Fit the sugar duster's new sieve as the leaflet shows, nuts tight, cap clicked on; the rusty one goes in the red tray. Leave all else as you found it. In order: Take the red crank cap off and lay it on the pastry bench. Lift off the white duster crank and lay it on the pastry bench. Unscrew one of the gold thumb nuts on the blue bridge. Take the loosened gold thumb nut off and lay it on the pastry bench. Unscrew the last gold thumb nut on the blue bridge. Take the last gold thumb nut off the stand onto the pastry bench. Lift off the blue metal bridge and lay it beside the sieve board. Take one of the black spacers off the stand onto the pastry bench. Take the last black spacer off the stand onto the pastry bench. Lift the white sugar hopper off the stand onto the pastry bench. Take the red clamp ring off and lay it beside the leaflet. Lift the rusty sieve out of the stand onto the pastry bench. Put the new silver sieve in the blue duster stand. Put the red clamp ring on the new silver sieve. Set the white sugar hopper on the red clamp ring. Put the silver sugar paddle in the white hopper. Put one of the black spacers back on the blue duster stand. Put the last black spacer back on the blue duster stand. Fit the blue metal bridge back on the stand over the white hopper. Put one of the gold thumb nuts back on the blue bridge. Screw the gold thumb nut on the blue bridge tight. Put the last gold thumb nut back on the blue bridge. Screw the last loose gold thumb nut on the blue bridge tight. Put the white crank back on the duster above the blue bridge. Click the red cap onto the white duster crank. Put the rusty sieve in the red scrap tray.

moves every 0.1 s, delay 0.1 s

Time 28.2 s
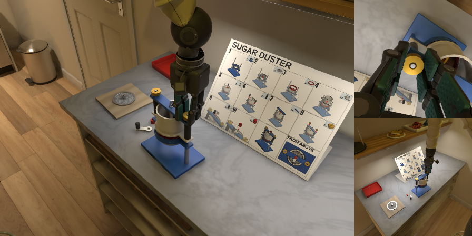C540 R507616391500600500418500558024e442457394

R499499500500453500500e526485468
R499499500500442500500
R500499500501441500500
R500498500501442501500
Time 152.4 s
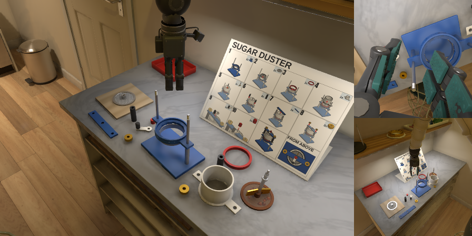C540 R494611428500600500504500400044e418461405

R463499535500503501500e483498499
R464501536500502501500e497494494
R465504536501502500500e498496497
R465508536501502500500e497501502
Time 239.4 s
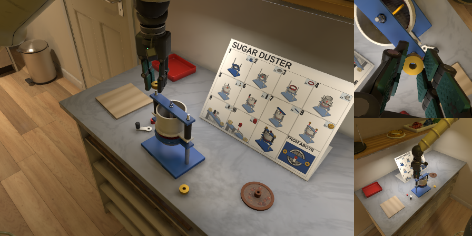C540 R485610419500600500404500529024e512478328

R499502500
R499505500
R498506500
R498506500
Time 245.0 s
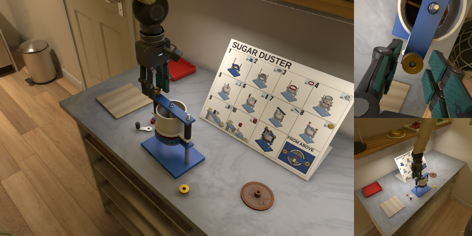C540 R484615419500600500435500424040e434452390

R499500500500442500500
R499500500500442500500
R499500500500443500500e534499476
R499500500500443500500
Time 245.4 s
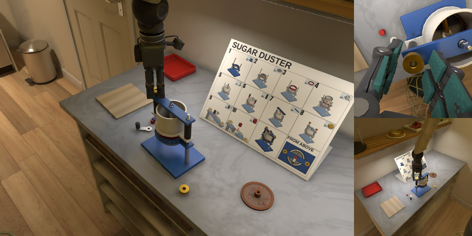C540 R484615419500600500517500402040e448449380

R500499500500442500500
R500499500499442500500
R499500500499442500500
R499500500500442500500
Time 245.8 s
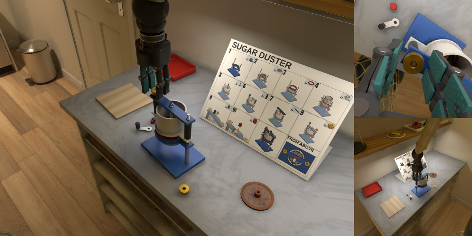C540 R484615419500600500587500451040e462450370

R500499500500442500500
R500499500500442500500
R499500500500442500500
R499501500500442500500e543519470
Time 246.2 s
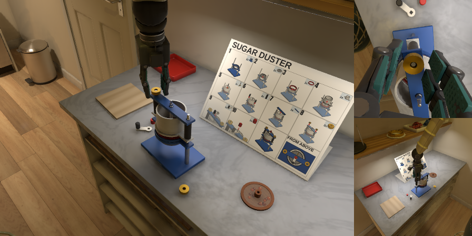C540 R484615419500600500589500546040e480455356

R500500500500442500500
R501500500500442500500
R500500500500442500500
R499500500500443500500
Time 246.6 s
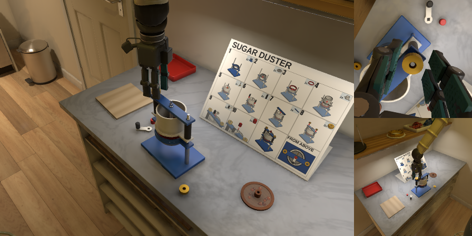C540 R484615419500600500520500598040e498465343

R499500500500444500500e532528476
R499500500500445500500
R499500500500444500500
R499500500500445500500e523526483
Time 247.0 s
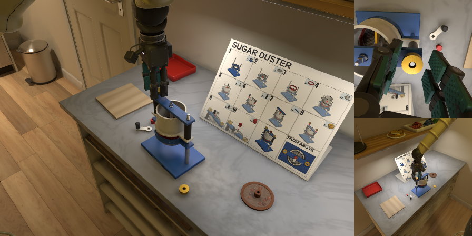C540 R484615419500600500439500580040e510476334

R499500501500446500500
R499499500500455500500
R499499500500476500500e508511494
hold
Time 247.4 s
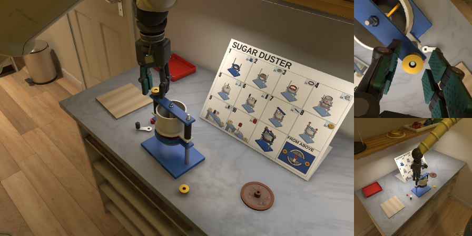C540 R484615419500600500404500529040e516484329

hold
hold
hold
R500500500500500500477
hold
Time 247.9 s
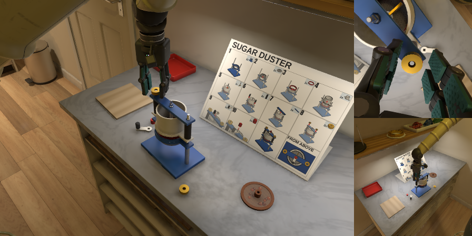C540 R484615419500600500404500529040e516485329

hold
hold
R498499500500509500500
R498499500500529500500
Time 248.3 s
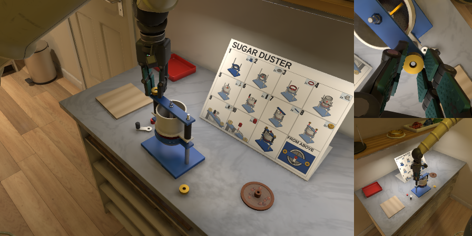C540 R484615419500600500404500529025e516485329

R498500500500546500490e486482511
R498500500500553500500
R498500500500556500500
R498500500500557500500e475474519
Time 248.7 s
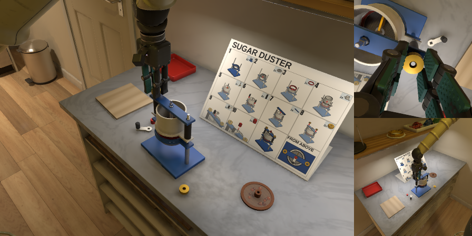C540 R485615419500600500445500584024e508474335

R498500500500556500500
R498500500500557500500
R498500500500559500500
R498500500500559500500e463475527
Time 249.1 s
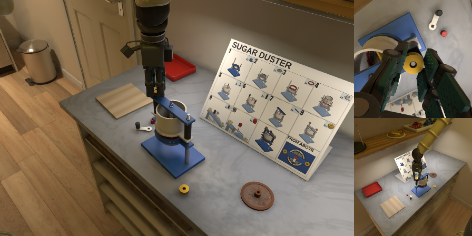C540 R485615419500600500527500596024e495463345

R498500501500559500500
R498500501499559500500
R498500501499559500500
R498500501499559500500
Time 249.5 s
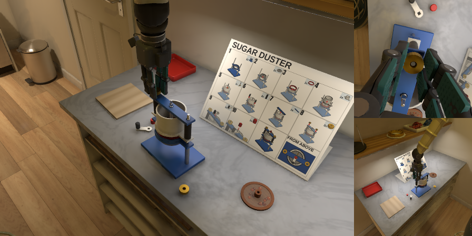C540 R484615419500600500592500540024e479454357

R498500501500559500500e464489527
R498500501500559500500
R499500501499559500500
R499500501499559500500
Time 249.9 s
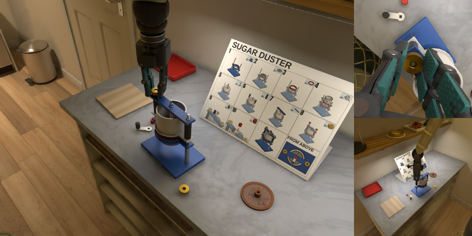C540 R484615419500600500588500453024e464450369

R499500501500558500500
R499500501500558500500
R499500501500558500500
R499500500500558499500e469502522
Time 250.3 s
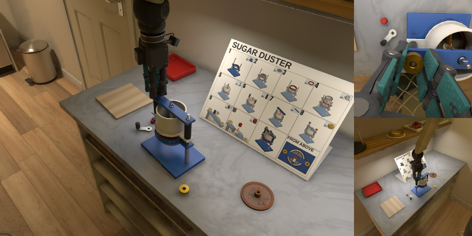C540 R484615419500600500531500405024e454449376

R499500500499559500500
R499500500499558500500
R499500500500558500500
R499500500499558500500
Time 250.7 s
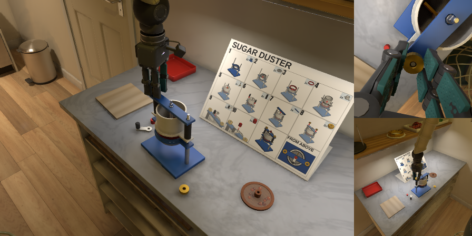C540 R484615419500600500445500416024e440450386

R499500499499558500500
R499500499499558500500
R499500499499558500500e460518528
R499500499499558500500
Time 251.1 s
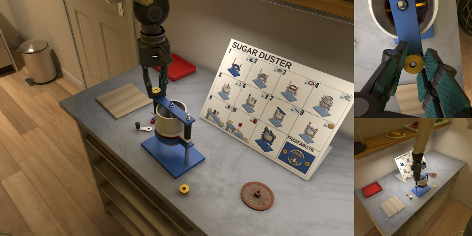C540 R484615419500600501400500500024e421457400

R498500499499555500500
R498500499499536500500
R498500499499514500500
hold
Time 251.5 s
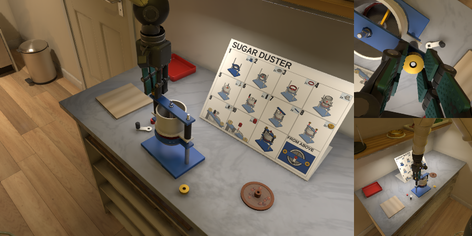C540 R485615419500600501421500561024e411463407

hold
R498500499499499500515
hold
hold
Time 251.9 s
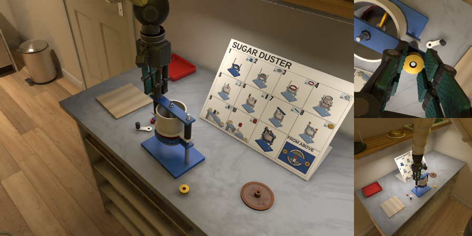C540 R484615419500600501421500562029e410463408

hold
R500500500500496500500
R500500500500477500500
R500500500500455500500
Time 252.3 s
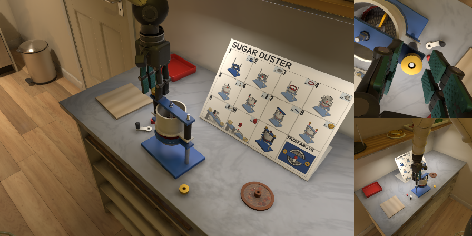C540 R484615419500600500417500556040e412462406

R501499500500444500500
R501500500500442500500
R500500500500442500500
R499499500500441500500
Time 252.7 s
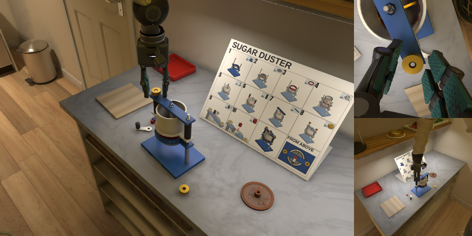C540 R484615419500600500401500488040e424455398

R499499500500442500500
R500499500500442500500
R500500500500442500500
R500500500500442500500
